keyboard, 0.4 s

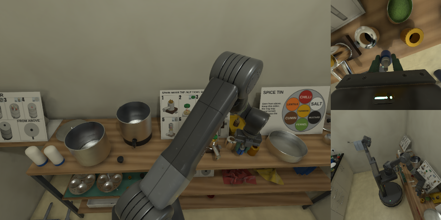R 400 682 483, 0 100 0, 96 0 -30, 33. Base. Camera 1531, 0 65 76, 100 0 0

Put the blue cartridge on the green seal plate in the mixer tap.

> a60 r58 w27 q13 x33
